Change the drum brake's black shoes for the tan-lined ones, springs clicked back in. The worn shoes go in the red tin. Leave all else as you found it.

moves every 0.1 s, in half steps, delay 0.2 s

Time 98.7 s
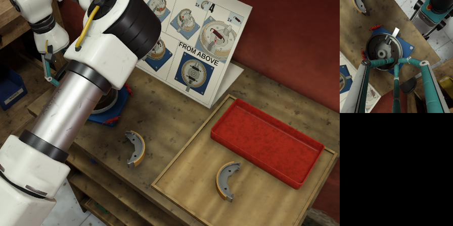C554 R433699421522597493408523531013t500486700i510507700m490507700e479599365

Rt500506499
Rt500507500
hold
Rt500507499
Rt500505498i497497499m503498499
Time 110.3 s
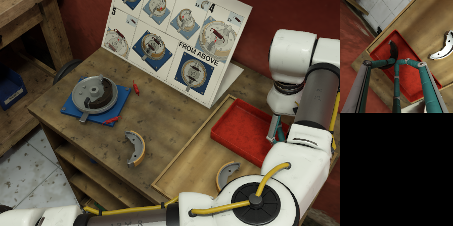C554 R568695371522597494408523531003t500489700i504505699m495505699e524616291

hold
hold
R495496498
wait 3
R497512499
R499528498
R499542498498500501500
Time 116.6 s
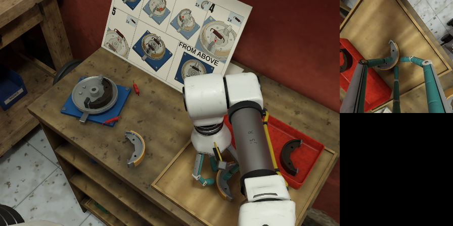C554 R527706355522597494407522530026t500481700i517510700m484509700e523623271

Rt500506500i495497500m505497500
R497500499t500506500i495497500m505497500
Rt500506500i495497500m505497500
Rt500506499i500499499m500499499
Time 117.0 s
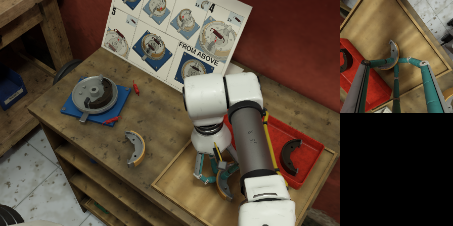C554 R527706355522597494407522530012t500487700i510507700m490506700e523623271

Rt500507499
Rt500504498i496497498m505497498
Rt500507498i490493497m511493497
Rt500511496i485490495m516490494
Rt500513495i486490494m515490493
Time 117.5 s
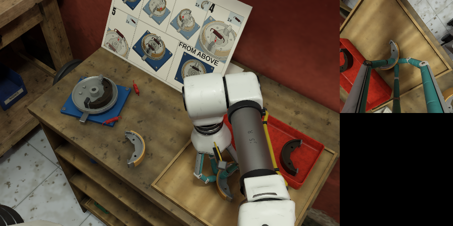C554 R528706355522597494407523530008t500489700i508506699m492506700e523623271

Ri488491494m511490494
Ri489491495m513490494
Ri488491494
hold
R499496498
R499478498
R497450499t500512496
R495414503
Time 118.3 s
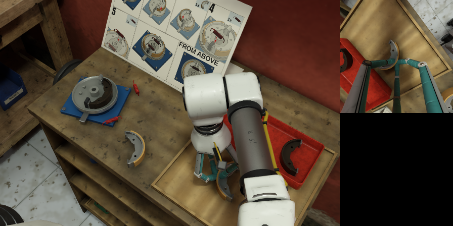C554 R527706355522597494407522530003t500489699i505505699m496505699e523623271

R484392509e496468505
R458404528e499458532
R427428549499500498500e501448561
R400462567
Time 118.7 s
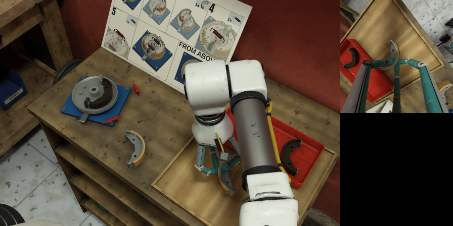C554 R527695355521598494407522530003t500490699i505505699m496505699e523621270

R387482576
R381494579
R380496580e488460616
R380496580e480458618
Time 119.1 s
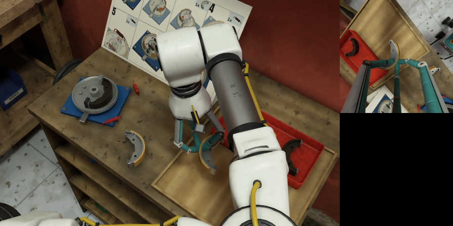C554 R514686365522597494407523530003t500490699i505505699m496505699e523612283

R381498579e475462616
R383498578e469470618
R385498577e463476616
R383498578e455480618
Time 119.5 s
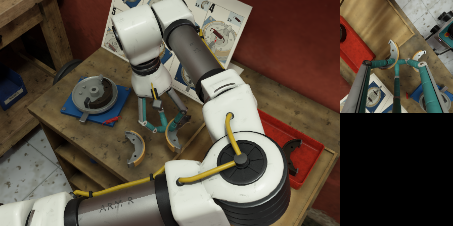C554 R494686378523597493408524530003t500490699i504505699m496505699e520605304

R383496578e447478616
R383496578
R383496578
R382498576
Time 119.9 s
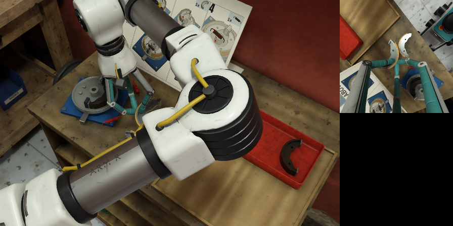C554 R475686392522597493407523530003t500490699i504505699m496505699e512600325

R384498575
R385496577
R385498577
R388502575
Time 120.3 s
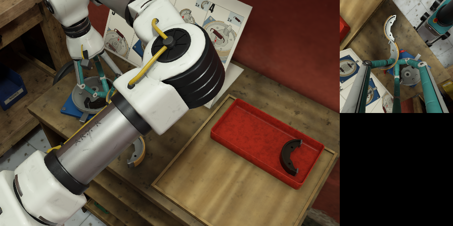C554 R456686405522597493407523530003t500490699i504505699m496505699e500598344

R398510568e417512578
R426524548503502501500e439512554
R458532528
R482526510
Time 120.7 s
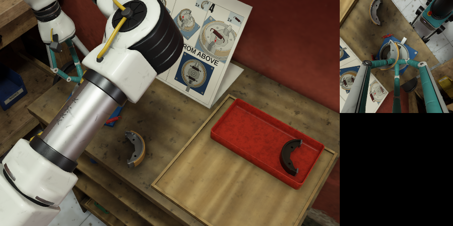C554 R438687418522597493407523530003t500490699i504505699m496505699e486599360

hold
hold
R497500499
hold
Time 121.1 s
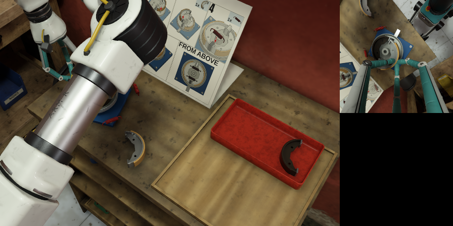C554 R433692421522597494408523531003t500490699i504505699m496505699e481601364

hold
hold
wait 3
R496508497
R494520497
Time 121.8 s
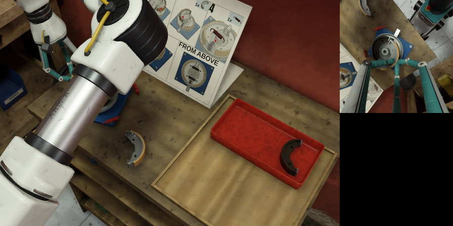C554 R433692421522597494408523531003t500490699i504505699m496505699e481601364

R494530497
R496534497
R499528498
R503520496
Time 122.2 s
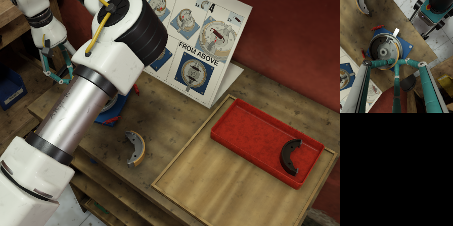C554 R432695421522597494408522531003t500490699i504505699m496505699e481602365

R502510499
hold
hold
hold
